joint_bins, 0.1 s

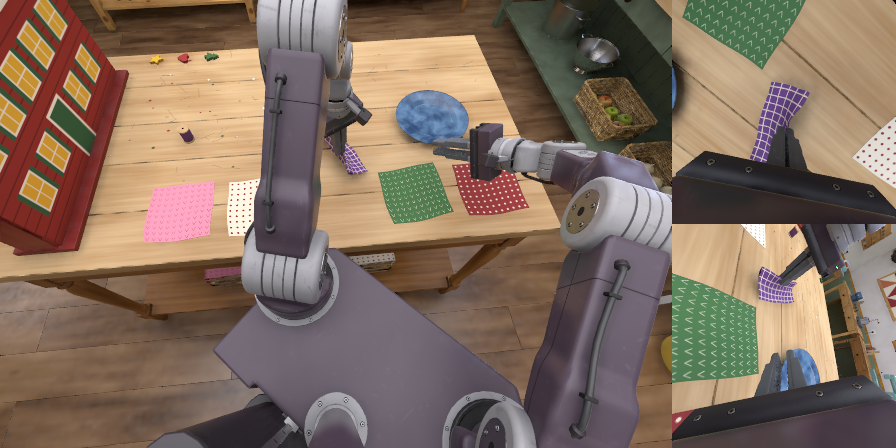R joints -17 62 69 74 53 -16, 542 170 94, 8 83 -56, 27 52 81, 12. L joints 30 38 102 3 37 39, 413 380 47, 6 -1 -100, -95 31 -6, 2. Torso joints 607. Camera -9 41 698, 34 28 -90, 64 -77 0

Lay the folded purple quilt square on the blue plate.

128 128 128 128 128 128 28 133 129 136 138 118 113 0 128
